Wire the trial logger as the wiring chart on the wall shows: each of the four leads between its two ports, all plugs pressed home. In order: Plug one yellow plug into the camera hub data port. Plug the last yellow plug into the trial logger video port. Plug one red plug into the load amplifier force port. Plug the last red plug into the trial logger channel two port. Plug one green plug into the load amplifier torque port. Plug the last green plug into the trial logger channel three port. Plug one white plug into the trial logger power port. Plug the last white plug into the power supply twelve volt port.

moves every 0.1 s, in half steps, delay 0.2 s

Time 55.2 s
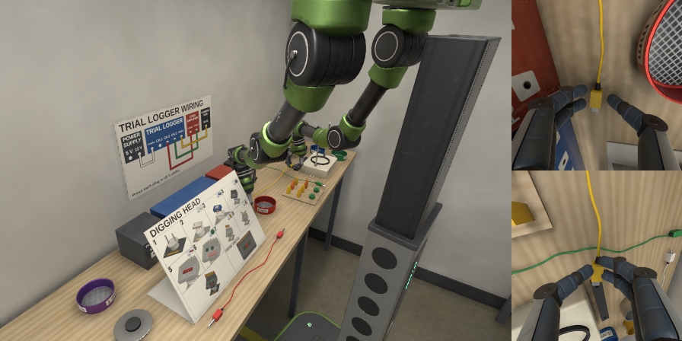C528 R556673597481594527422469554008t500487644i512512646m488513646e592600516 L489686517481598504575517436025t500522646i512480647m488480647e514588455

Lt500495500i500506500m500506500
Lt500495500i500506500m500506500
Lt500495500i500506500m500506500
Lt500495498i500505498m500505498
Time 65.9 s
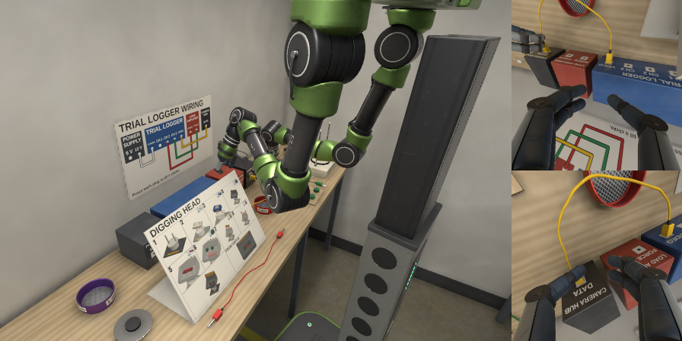C528 R510664549455589493432461438031t500475645i512523646m488523646e594606492 L472628501482585549447534422030t500524645i512477647m488477647e528607415

R491502446475564530500 L431434358518474513500
R492502448476562528500 L430440354515472513500
R491502451475560526500 L430446354511470513500
R493500454476556523500 L431452358509470513500
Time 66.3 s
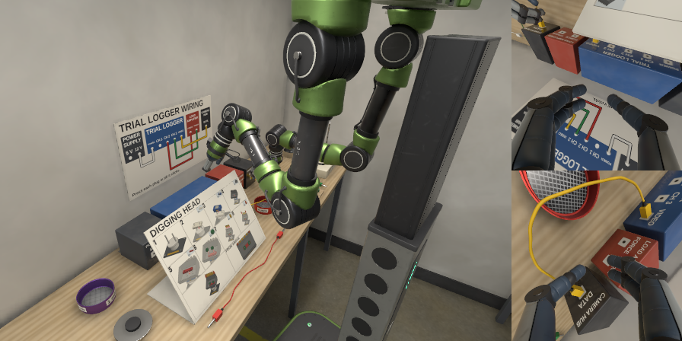C528 R508664541440580500424443469031t500475645i512523646m488523646e600607488 L462617480470578555454539420030t500524645i512477647m488477647e533608403

R493500459477552521500 L438458370506470513500
R494500465480546519500 L445464385506472513500
R496500469483538515500 L454470404505476511500
R497500477486530512500 L464476424503482510500
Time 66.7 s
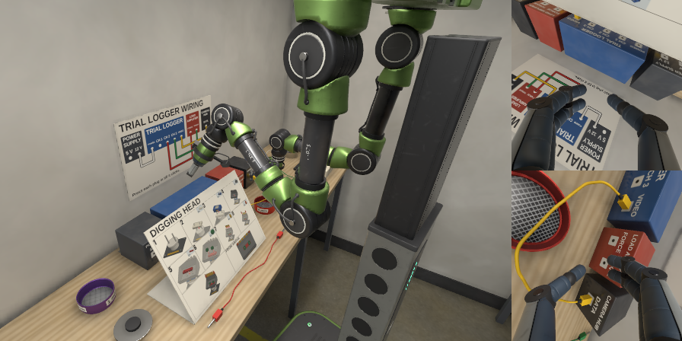C528 R507664535433574509426433498031t500475645i512523646m488523646e605608485 L452610460457573553464540416030t500524645i512477647m488477647e538608398

R499500485 L478484451501488506500
L488492472
hold
hold
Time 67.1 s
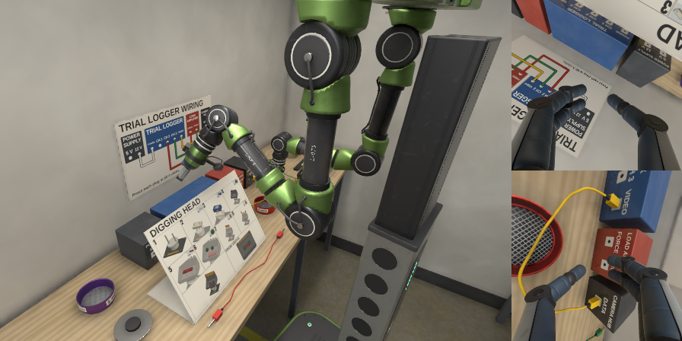C528 R506664532431571514430430512031t500475645i512523646m488523646e607608483 L447608450451571550469540414030t500524645i512477647m488477647e540608397

hold
hold
B498497502
B494489508
B487477517
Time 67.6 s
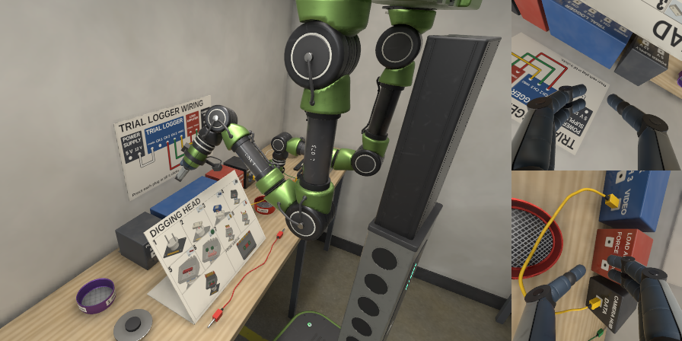C528 R506664532431571514430430512031t500475645i512523646m488523646e607608483 L447608450450571550470540413030t500524645i512477647m488477647e540608397

B481465525
R512496503 B475455532
B471448538
B469443542
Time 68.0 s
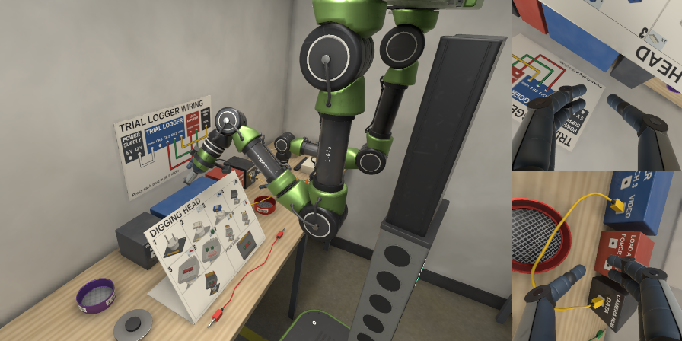C528 R513664531430571509429430507031t500475645i512523646m488523646e618608489 L459608445447571547476540412030t500524645i512477647m488477647e556608398

B469442543
B470443541
B472448538
B476456532
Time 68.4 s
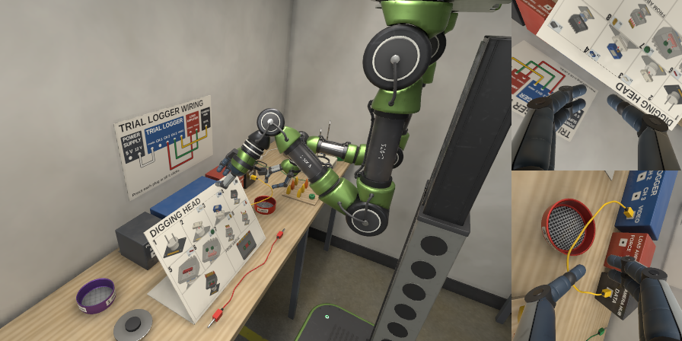C528 R527664531429571501429429499031t500475645i512523646m488523646e634608502 L484607440442571540486540409030t500524645i512477647m488477647e585608405

B481466525
B487477517
B494489509
hold
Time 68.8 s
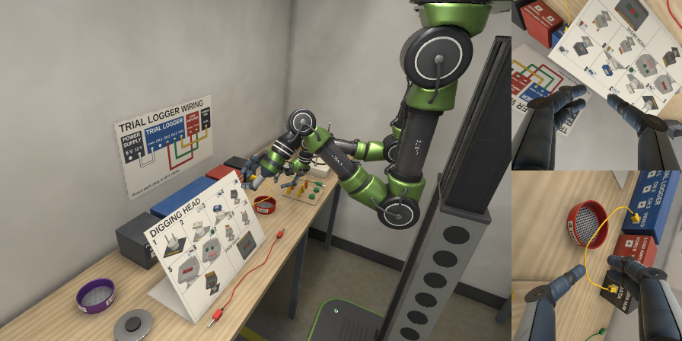C528 R536664533429571495430429494031t500475645i512523646m488523646e645608511 L500607438439571535493540408030t500524645i512477647m488477647e603608410

hold
L495502497
hold
hold
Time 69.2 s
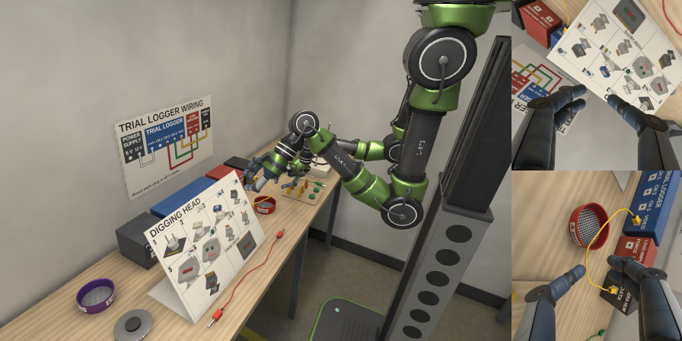C528 R534664532430571495429430493031t500475645i512523646m488523646e645608512 L499608437439571535494540409030t500524645i512477647m488477647e603608411

hold
hold
hold
hold
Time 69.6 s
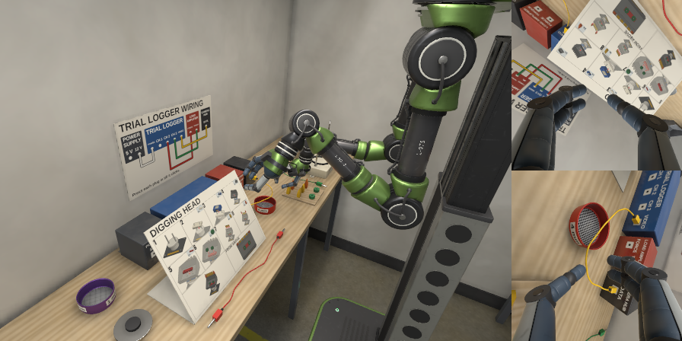C528 R535664532430571495429430493031t500475645i512523646m488523646e645608511 L500607437439571535494540408030t500524645i512477647m488477647e604608410

hold
hold
hold
R502500491500502498500 L500508492500498498500
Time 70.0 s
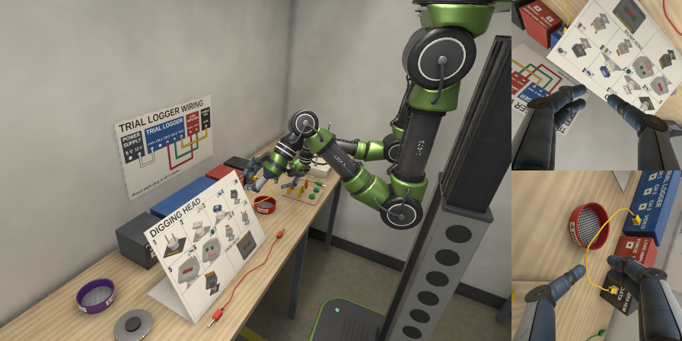C528 R535664532430571495429430493031t500475645i512523646m488523646e645608512 L499608437439571535494540409030t500524645i512477647m488477647e603608411

R500502480499506494500 L496520482499494494500
R498506458496512489500 L487544464499486486500
R495510436495518483500 L478568443500478478500
R493512412493524477500 L470594422498470470500
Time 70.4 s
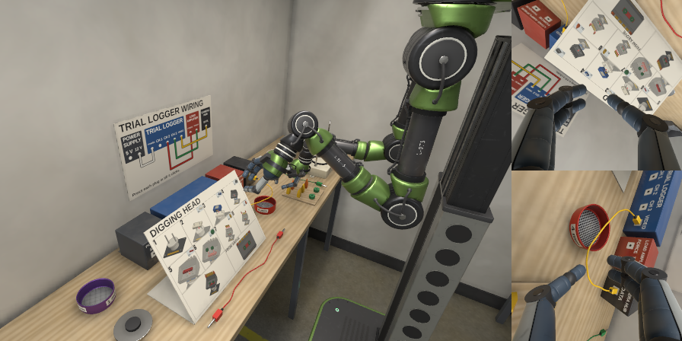C528 R535664530431573496427431495031t500475645i512523646m488523646e644608512 L499610435440572533497540408030t500524645i512477647m488477647e603608411

R493514395492528471500 L467614407497464464500
R493516383492530469500 L463624397496462460500
R494518379491532467500 L462630393496460458500
R494516375491534467500 L462630391496458458500
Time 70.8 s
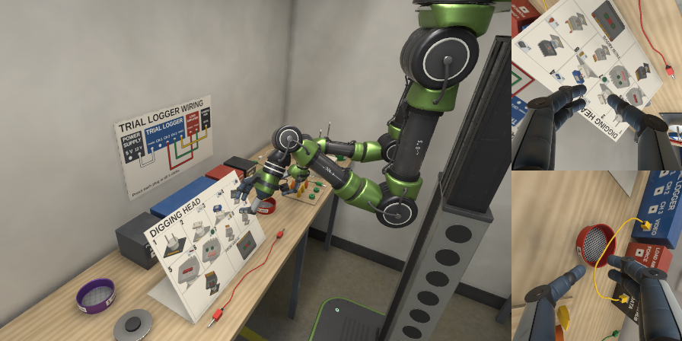C528 R534667516441581502419441508031t500475645i512523646m488523646e639608511 L494626422448582524519538409030t500524645i512477647m488477647e598608412

R493516373493534465500 L464630391493458456500
R493516371493534465500 L464630391493458456500
R493514371495534464500 L464630393491458457500
R495512374495534464500 L465624395492460459500
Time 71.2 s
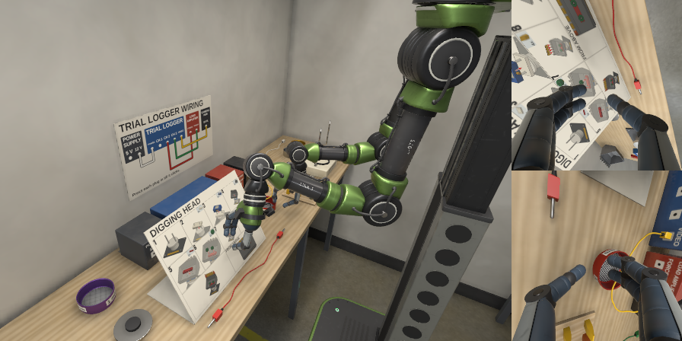C528 R533670497458590509413457525031t500475645i512523646m488523646e627606508 L488646406464593513545529416030t500524645i512477647m488477647e585607413

R497510380495532466500 L468616402490462461500
R498510396496528470500 L473600414491468467500
R499506413497524476500 L480582429493474473500
R500504437498518482500 L488560447494480481500
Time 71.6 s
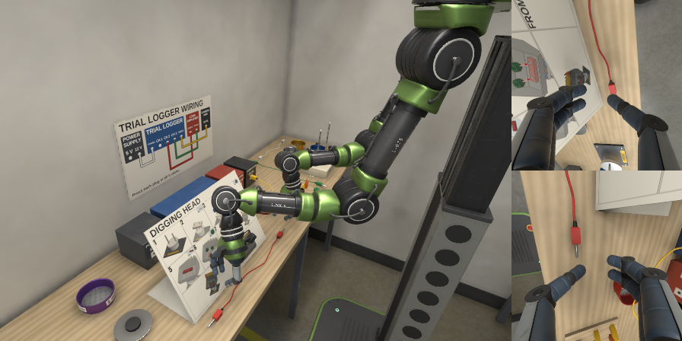C528 R532672478476596513413473541031t500475645i512523646m488523646e613601501 L483665390483598504566514426030t500524645i512477647m488477647e567603410

R502502457498512488500 L493540467495486487500
R504500477 L498520482
hold
L504502497500498498500
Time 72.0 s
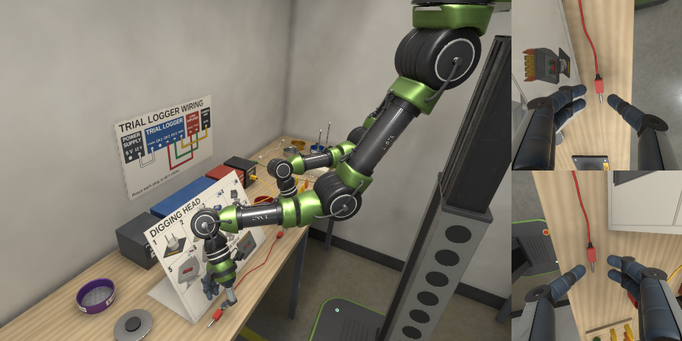C528 R532673470485598514414480548031t500475645i512523646m488523646e606597497 L481674383492600500573506432030t500524645i512477647m488477647e557599407

hold
L502498500
hold
hold
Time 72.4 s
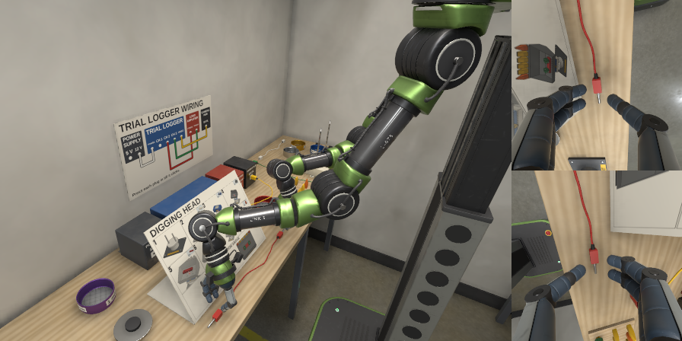C528 R532673470486598514415481548031t500475645i512523646m488523646e606597497 L481674383493600500574505433030t500524645i512477647m488477647e556598407

hold
hold
L503496504
R503500504
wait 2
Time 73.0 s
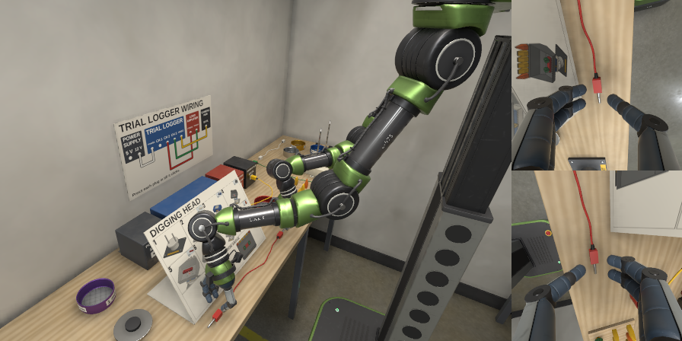C528 R532673470486598514415481548031t500475645i512523646m488523646e606597497 L481674383493600500574505433030t500524645i512477647m488477647e556598407

hold
R502512502500502500500 L504512501500510500500
R502528502 L504528499500518500500
R502544502 L504544499500526500500
R500550500 L502550498500526500500
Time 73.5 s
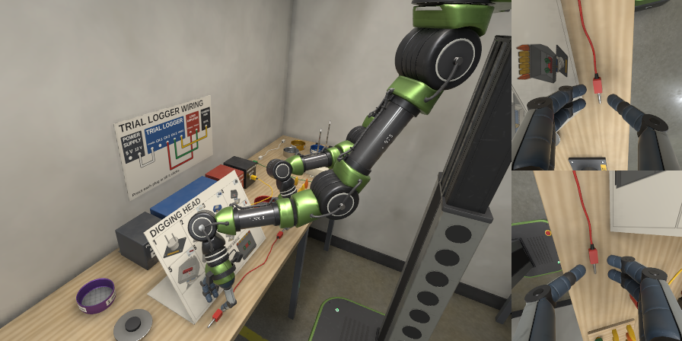C528 R532674470486598514415481549031t500475645i512523646m488523646e605597497 L481675383493600500573505431030t500524645i512477647m488477647e556598407

R500550502 L502548498500522502500
R500546502 L500542500
R500536502 L502534500
R500526502 L502526502
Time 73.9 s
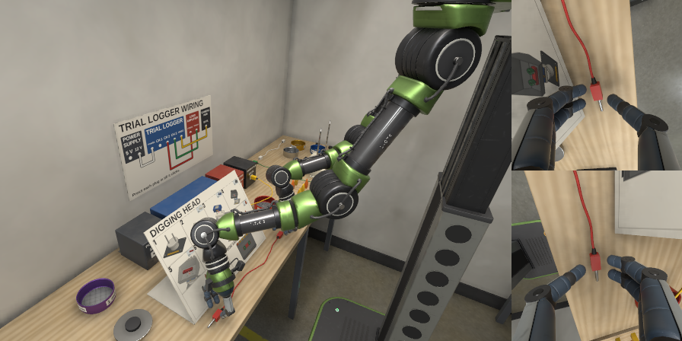C528 R532682470486598514415481549031t500475645i512523646m488523646e602595496 L481682382493600501563505423030t500524645i512477647m488477647e555598407

R502516502 L504516501
hold
L502502502498500500500
Rt500503501i500496500m500496500 Lt500497501i500505500m500504500
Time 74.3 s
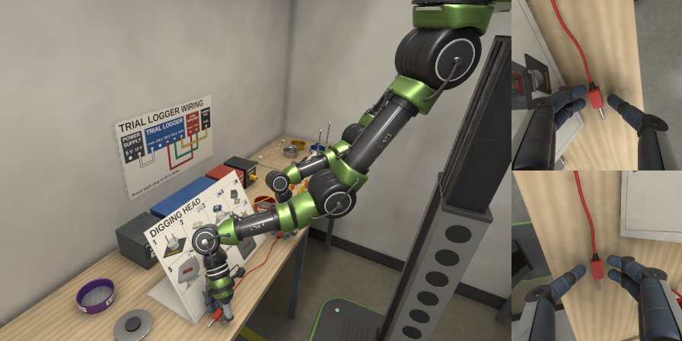C528 R532686470486598514415481549030t500476645i512523646m488523646e601594496 L481686382493600501562506422030t500524645i512477647m488477647e554597406

Rt500503501i500495500m500495500 Lt500496501i500506500m500505500
Rt500503501 Lm500505500
Rt500504500i500495500m500495500 Lt500494500i500506500m500505500
Rt500504500i500495500m500495500 L500502502t500494500i500506500m500505500
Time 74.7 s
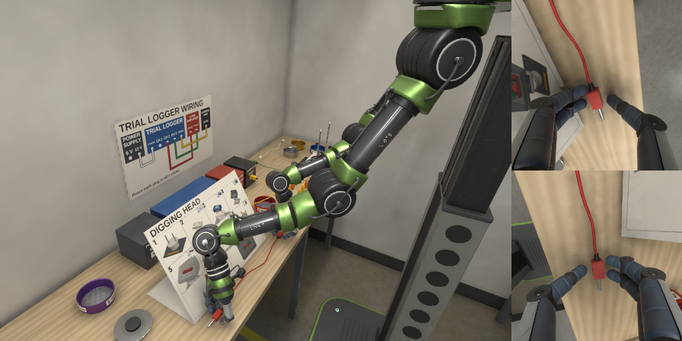C528 R532686470486598513415481549024t500479645i512520646m488520646e600594496 L481686382493600500562505422025t500522646i512481647m488480647e553597407

Rt500504500i500495500m500495500 Lt500494500i500506500m500505500
Rt500504500i500495500m500495500 Lt500494500i500501500m500505500
Rt500504500i500495500m500495500 Lt500499499i500500499m500505500
Rt500499500i500499500m500499500 Lm500505500
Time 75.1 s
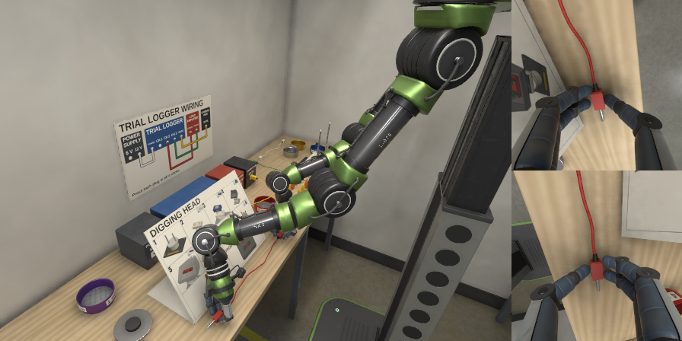C528 R532686470486598513415481549015t500483645i512515647m488515647e600594496 L481686382493600500562504422016t500518646i512486647m488486647e553597407

Rt500511495i500491496m500491496 Lm500506500
Rt500522489i500483492m500483492 Lt500493498i500505498m500504498
Rt500529483i500477488m500477488 Lt500481492i500514495m500512494
Rt500527485m500478489 Lt500470485i500522490m500519489
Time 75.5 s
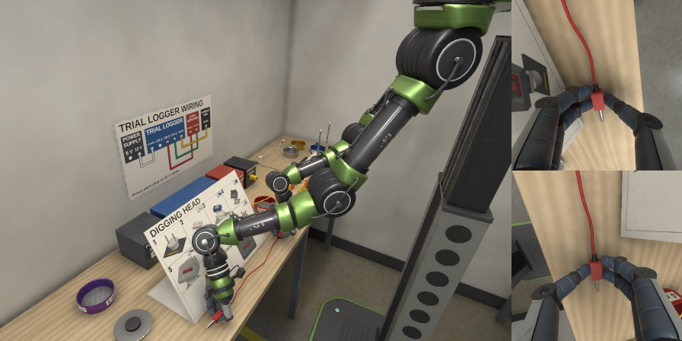C528 R532686470486598514415481549011t500484644i512513646m488513646e600594496 L481686382493600500562505422014t500519645i512485647m488490647e553597407

R502498502t500524487i500479490m500480490 Lt500469483i500523489m500522488
Rt500518492i500484493m500484493 Lt500471484
Lt500472485m500523488
Rm500485493 Lt500477489i500519492m500519491
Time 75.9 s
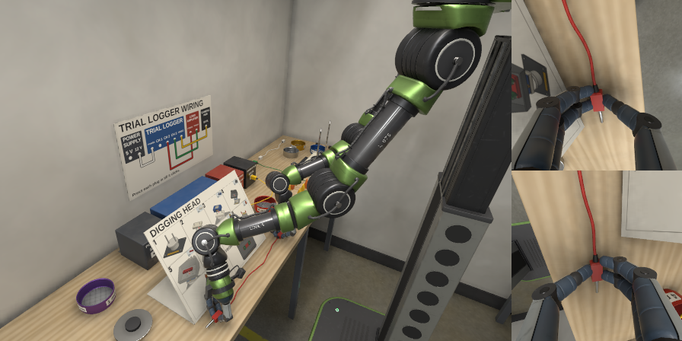C528 R532686470486598514415481549009t500486643i512513646m488512646e600594496 L481687382493600501562505422009t500515644i512487646m488490646e553597407

Lt500480491i500516493m500516492
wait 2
Lt500490496i500508497m500509496
L502496500t500500499i500501500m500501500
L502496500500498500500t500502500i500499500m500499500
L502496500500496500500t500502500i500497500m500497500
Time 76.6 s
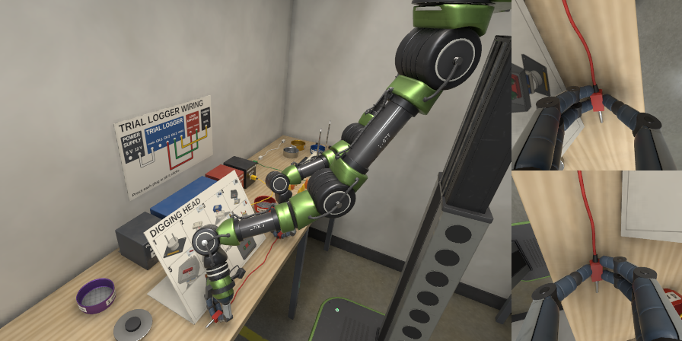C528 R532686470486598514415481549010t500486644i512513646m488512646e600594496 L481687382493600501562505422010t500515644i512487646m488490646e554597407

L502494502500492500500t500503500i500496500m500496500
L504492501500488500500t500507500i500492500m500489500
L504490501500484500500t500507501i500493500
L504490501500482500500t500503501
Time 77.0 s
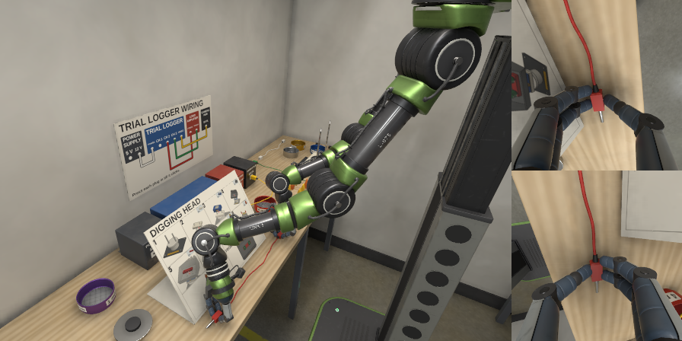C528 R532686470486598514415481549010t500486644i512513646m488512646e600594496 L481686382493600501564505423017t500519644i512484646m488486647e553597406

L504490501500480500500t500501501
L504490501500478500500
L504490501500480500500
L505492503500482500500
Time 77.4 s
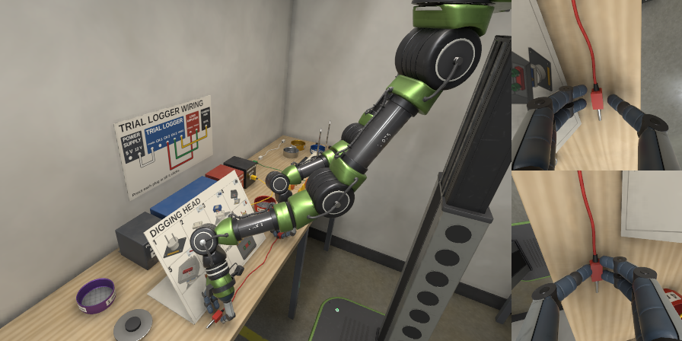C528 R532686470486598514415481549010t500486644i512513646m488512646e600594496 L481685382493600500571505429029t500524645i512478646m488478647e552596406

L504492501500486500500
L504494501500490500500
hold
L502496502
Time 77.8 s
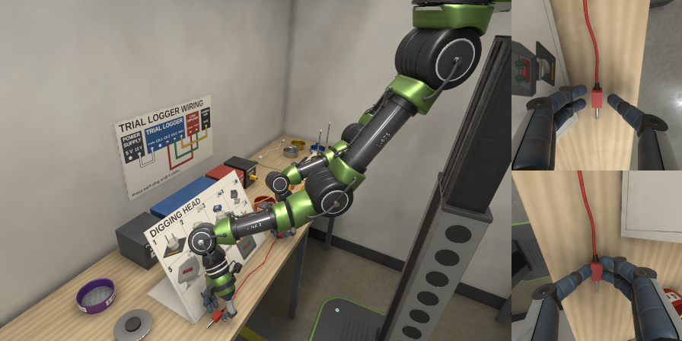C528 R532686470486598514415481549010t500486644i512513646m488512646e600594496 L481684383493600499577505436030t500524646i512477646m488477647e552596406

hold
hold
L502502500500496500500
L502508500500494500500
L502512498500490500500
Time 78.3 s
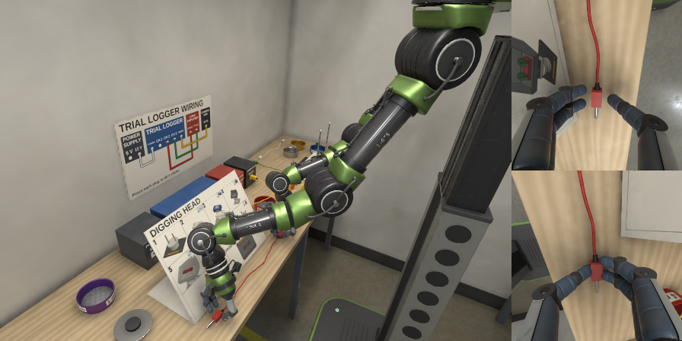C528 R532686470486598514415481549010t500486644i512513646m488512646e600594496 L481684383493600499578505438030t500524646i512477646m488477647e551596406

Rt500518492i500483492 L500514498500490500500
hold
hold
hold
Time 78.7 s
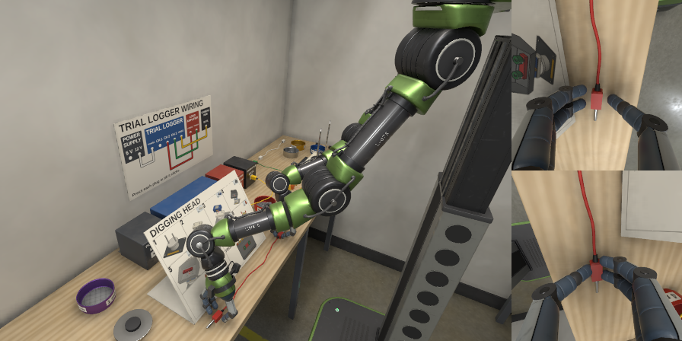C528 R532686470486598514415481549010t500486644i512512646m488512646e600594496 L481686382493600499581505441030t500524646i512477646m488477647e549594405

Lt500496500i500503500m500504500
Lt500495500i500504500m500505500
Lm500505500
Lt500495500i500504500m500505500
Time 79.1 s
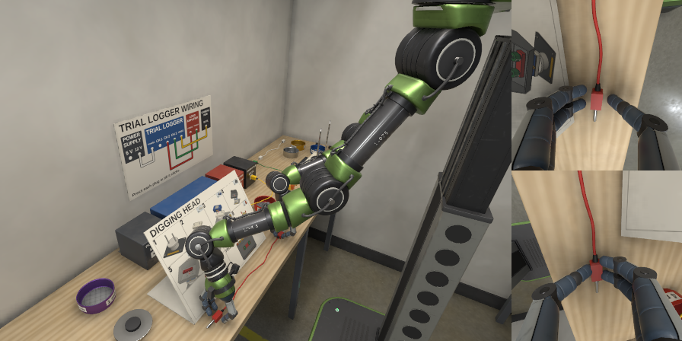C528 R532686470486598514415481549010t500486644i512512646m488512646e600594496 L481686382494600499581504442027t500523645i512479646m488479647e548594405

Lt500495500i500504500m500505500
Lt500495500i500504500m500505500
Lt500495500i500504500m500505500
Lt500495500i500504500m500505500
